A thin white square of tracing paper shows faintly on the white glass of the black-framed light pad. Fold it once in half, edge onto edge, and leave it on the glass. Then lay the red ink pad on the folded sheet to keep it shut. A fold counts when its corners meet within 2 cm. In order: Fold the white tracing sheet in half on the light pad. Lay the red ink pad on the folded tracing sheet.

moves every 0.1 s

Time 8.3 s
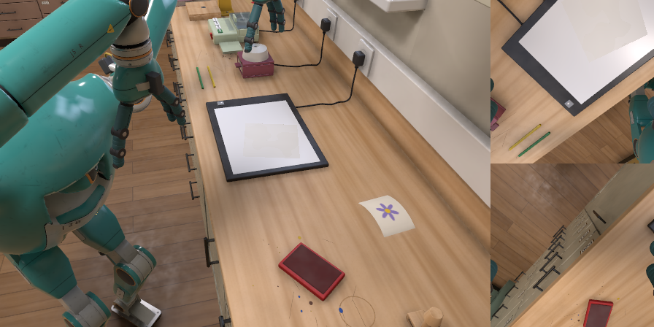C542 R458603385500600500554500584126t500425646i512574647m488574647e414569330 L512600485499600501447500415126t500575645i512426647m488426647e451572515

Lt500499500i500501500m500501500
L501504496500504500500t500491500i500509500m500509500
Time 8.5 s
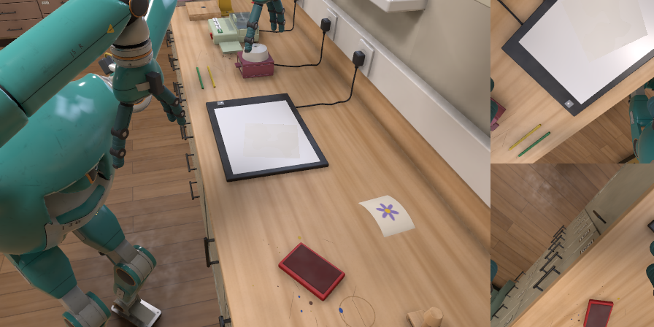C542 R458603385500600500554500584126t500425646i512574647m488574647e414569330 L512600485499600501446500416126t500574646i512427647m488427647e451572515

L502510491500511500500t500488500i500512500m500512500
L503515486500516500500t500489500i500511500m500511500
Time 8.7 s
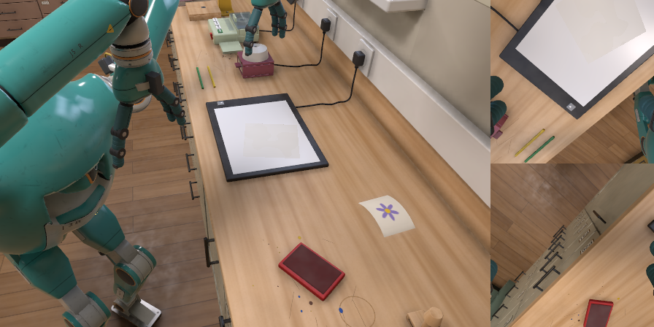C542 R458603385500600500554500584126t500425646i512574647m488574647e414569330 L512603482499600501438500421113t500566646i512436647m488436647e452573516

L503516484500517500500t500498500i500501500m500501500
L503517484500518500500t500491502i500507502m500507502
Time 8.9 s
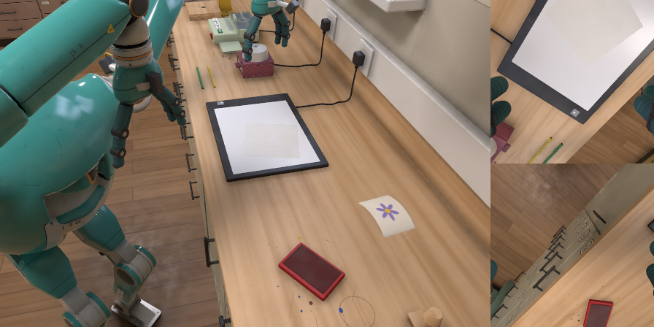C542 R458603385500600500554500584126t500425646i512574647m488574647e414569330 L513606479499600501429500430110t500564646i512437647m488437647e455575517

L503517484499519500500t500500499i500503500m500503500
L503517484499519500500t500499499i500503499m500503499
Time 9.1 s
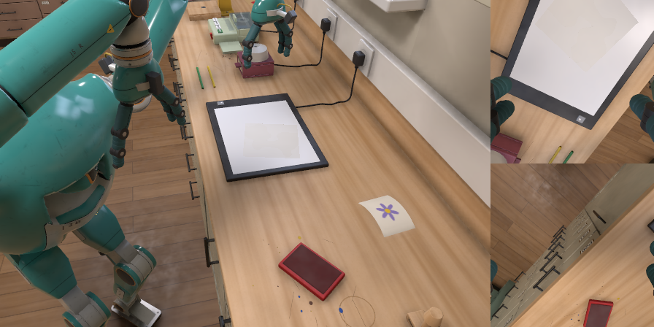C542 R458603385500600500554500584126t500425646i512574647m488574647e414569330 L514610475499600500419500441102t500560646i512441648m488441648e457577517

L504518484500519500500t500502499i500498499m500498499
L504518483500519500500t500489502i500507501m500507501
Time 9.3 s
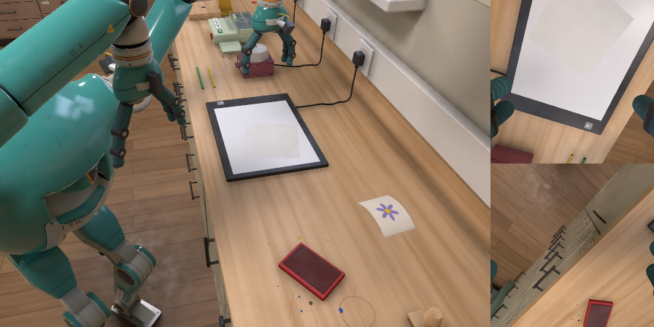C542 R458603385500600500554500584126t500425646i512574647m488574647e414569330 L514614472499600501412500453104t500562646i512440647m488440647e460579518

L503517483500518500500t500499500i500500499m500500499
L503517484499518500500t500495500i500505500m500505500e507503497
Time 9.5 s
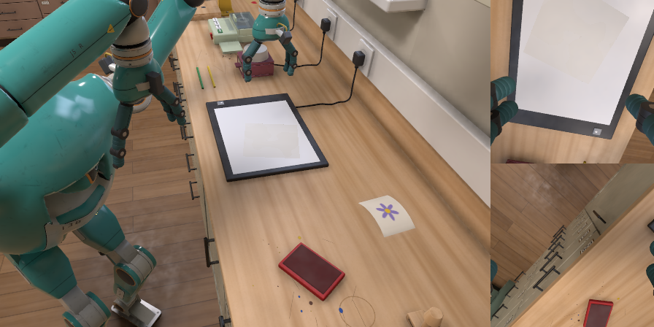C542 R458603385500600500554500584126t500425646i512574647m488574647e414569330 L515618468499600501406500466096t500557647i512444647m488444647e463582517

L504517484499519499500t500505498i500497499m500497499e503497495
L503517484500519499500t500503499i500497500m500497500e506500495
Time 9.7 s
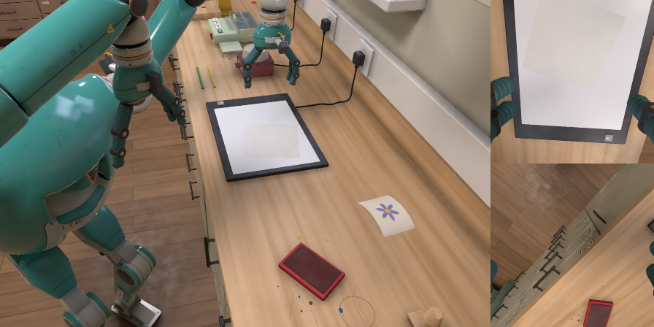C542 R458603385500600500554500584126t500425646i512574647m488574647e414569330 L516622465500600501402500480098t500558646i512443647m488443647e464581516

L503517483500518500500
L503517485499517500500
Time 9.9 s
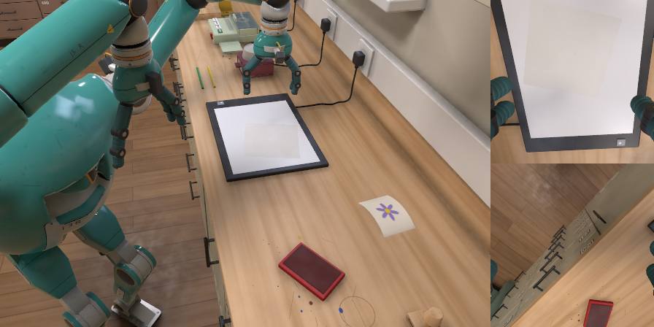C542 R458603385500600500554500584126t500425646i512574647m488574647e414569330 L516625461500600501400500493102t500560645i512441647m488441647e466582515

L503515487499515500500
L502510491500511500500
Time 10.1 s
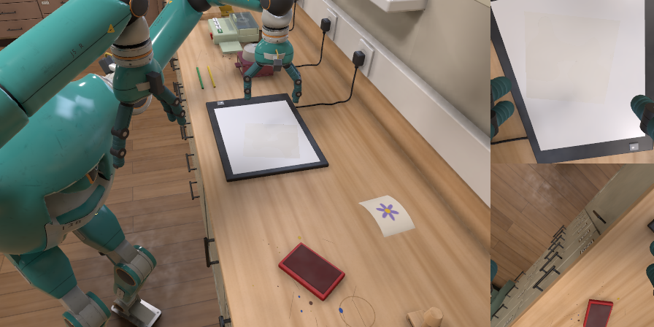C542 R458603385500600500554500584126t500425646i512574647m488574647e414569330 L517628459499600500400499503102t500560645i512441647m488441647e469583515

L501504495
hold
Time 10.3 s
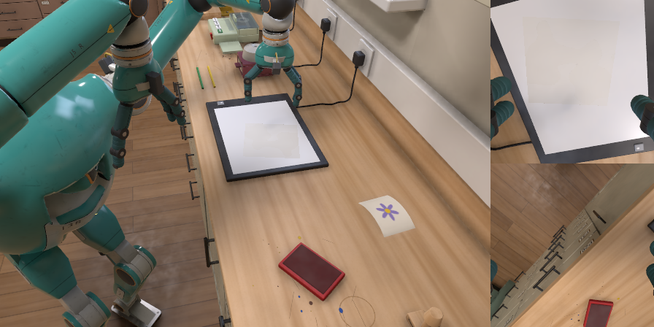C542 R458603385500600500554500584126t500425646i512574647m488574647e414569330 L517629458500600501400500506102t500560645i512441647m488441647e469583514

hold
L500501501
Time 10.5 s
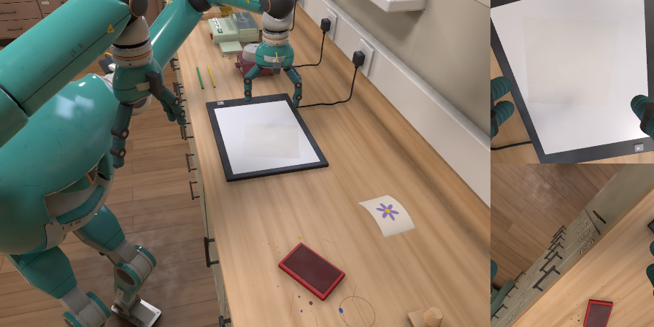C542 R458603385500600500554500584126t500425646i512574647m488574647e414569330 L517629458500600500400500506102t500560645i512441647m488441647e469583514

L501509501
L501520501
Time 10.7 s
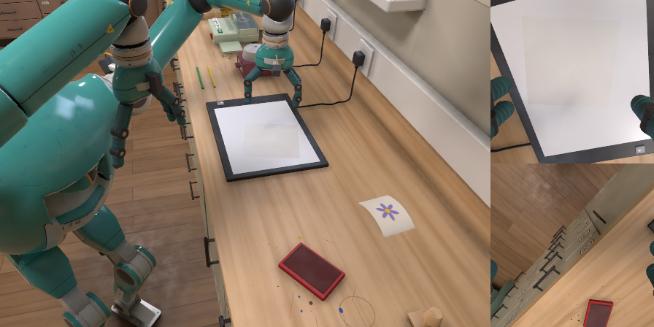C542 R458603385500600500554500584126t500425646i512574647m488574647e414569330 L517631458500600500400500506102t500560645i512441647m488441647e470584514

L502531501
L502538501e505515508
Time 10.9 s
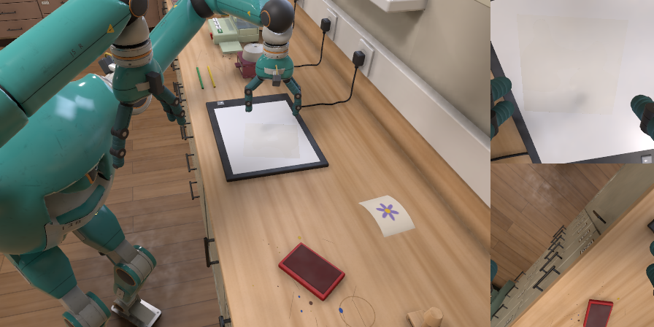C542 R458603385500600500554500584126t500425646i512574647m488574647e414569330 L517639458500600500400500506102t500560645i512441647m488441647e471588516

L502541501e502509506
L502539501e501506504
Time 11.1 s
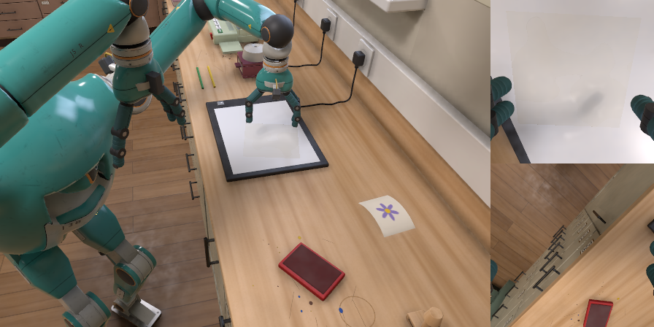C542 R458603385500600500554500584126t500425646i512574647m488574647e414569330 L518648459500600500400500506102t500560645i512441647m488441647e472590517

L502532501
L501523500
